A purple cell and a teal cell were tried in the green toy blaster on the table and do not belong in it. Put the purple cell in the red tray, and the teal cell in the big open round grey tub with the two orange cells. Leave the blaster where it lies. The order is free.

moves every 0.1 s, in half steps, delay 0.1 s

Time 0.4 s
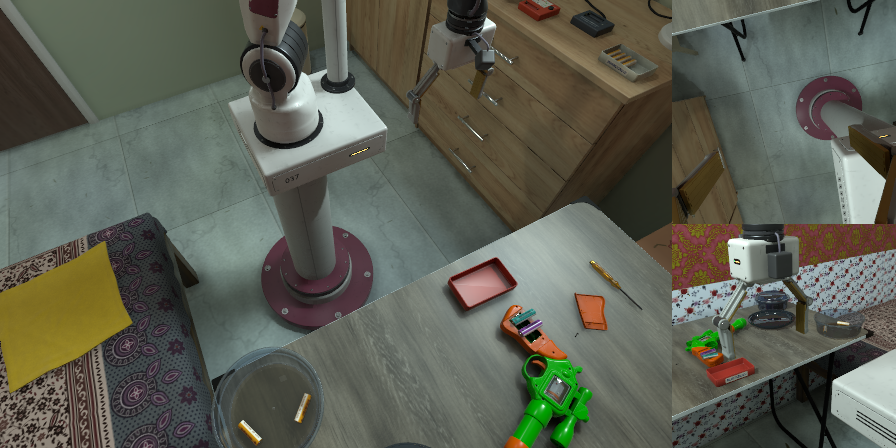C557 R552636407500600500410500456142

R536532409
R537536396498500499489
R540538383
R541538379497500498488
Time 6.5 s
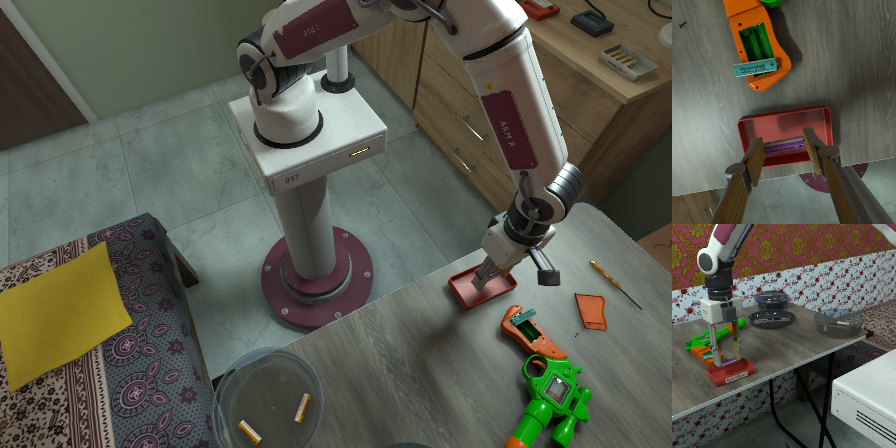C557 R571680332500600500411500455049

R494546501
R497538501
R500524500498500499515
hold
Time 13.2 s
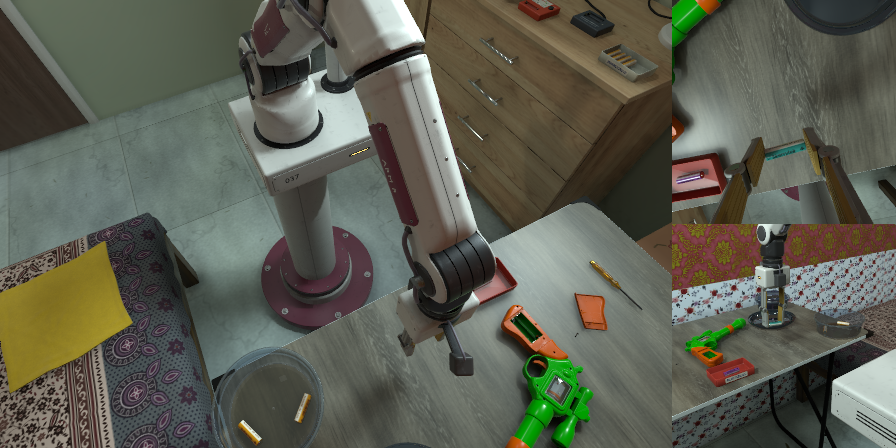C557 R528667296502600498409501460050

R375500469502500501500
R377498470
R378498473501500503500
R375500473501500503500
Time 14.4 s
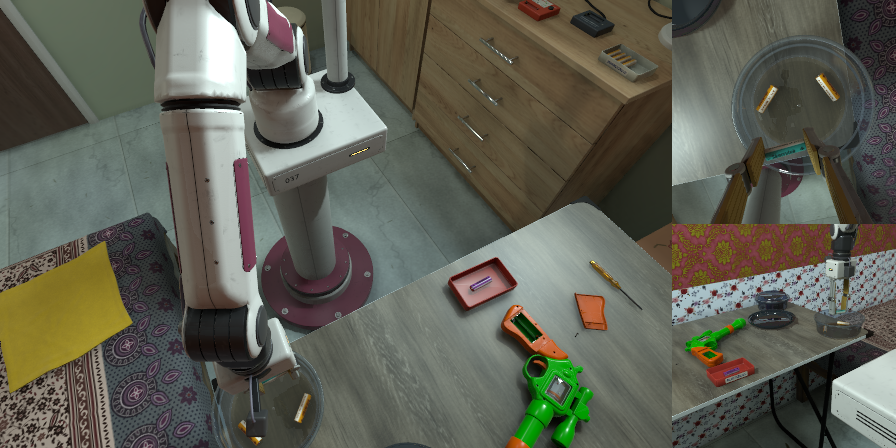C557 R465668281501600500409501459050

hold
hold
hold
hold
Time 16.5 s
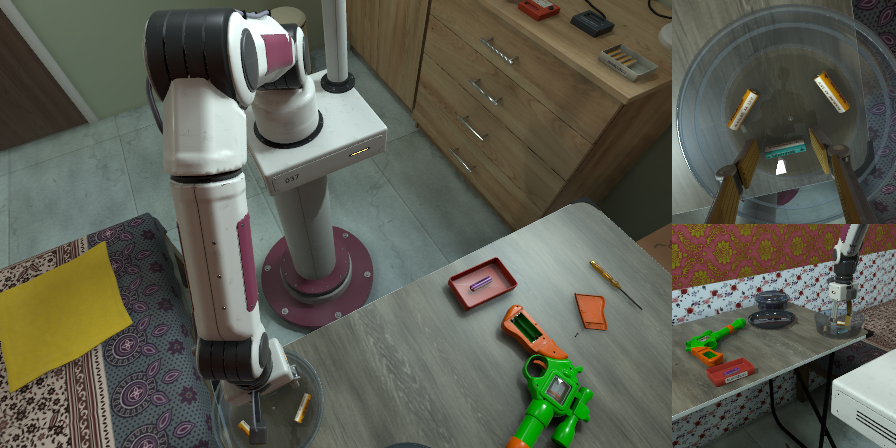C557 R462689280500600500409500459065

R500462500
R498432499
R494410501
R496392510
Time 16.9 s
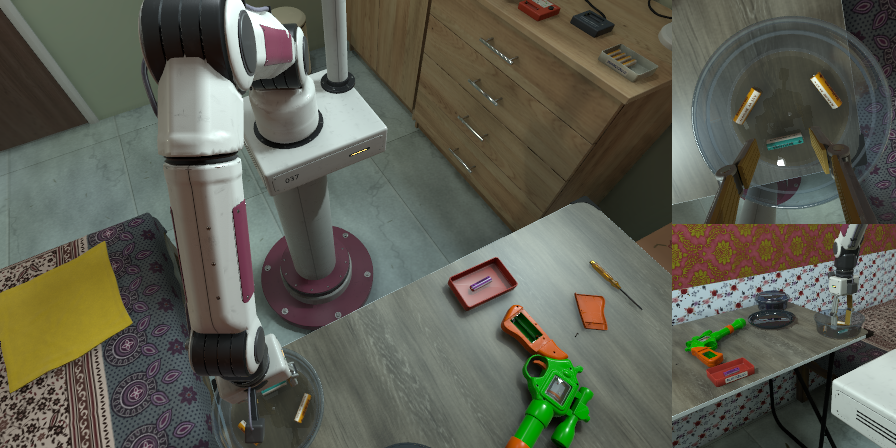C557 R462681280500600500409500459065

R498390522
R501406532
R503432533
R502462523
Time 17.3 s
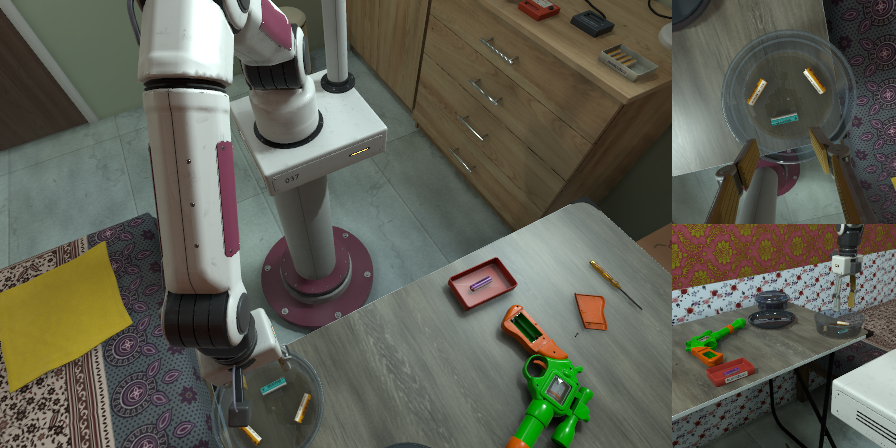C557 R462663284500600499409500459065

hold
hold
hold
hold
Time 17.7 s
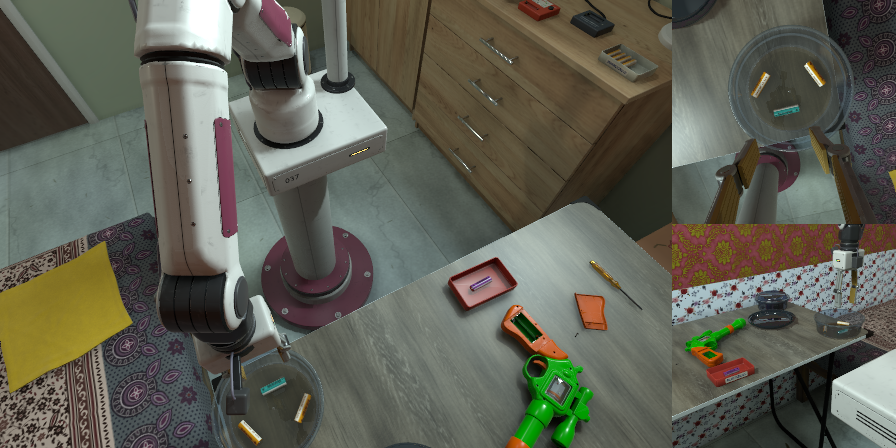C557 R462660286500600500409500459065

hold
hold
hold
hold
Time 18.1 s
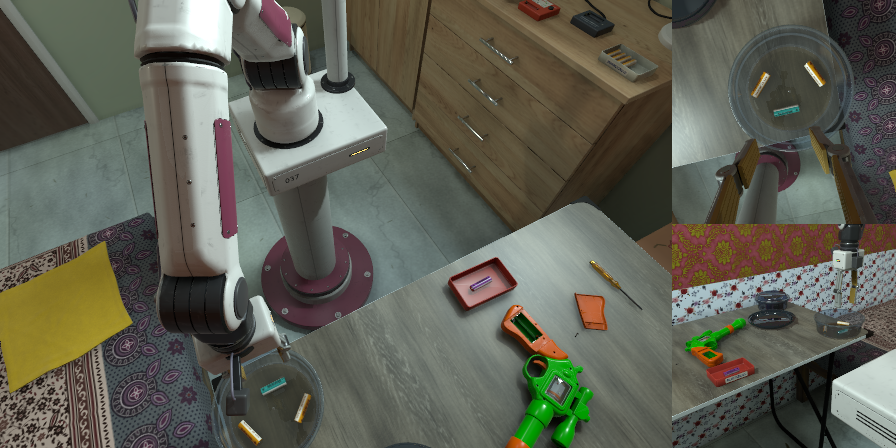C557 R462660286500600500409500459065

hold
hold
hold
hold
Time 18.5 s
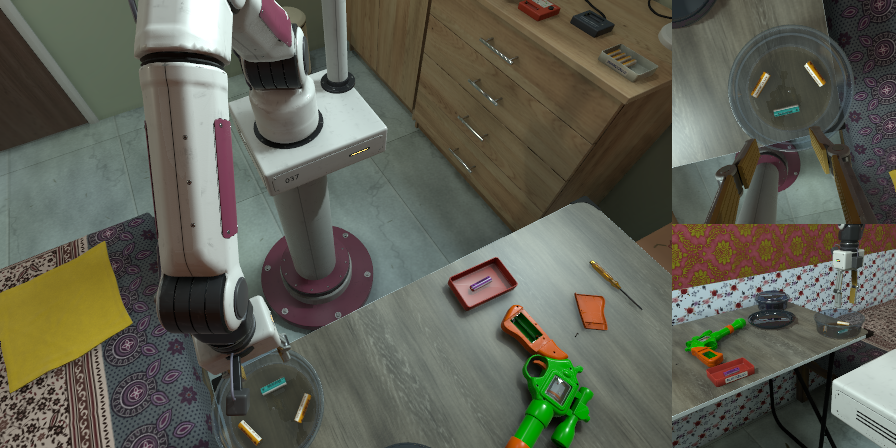C557 R462660286500600500409500459065

done
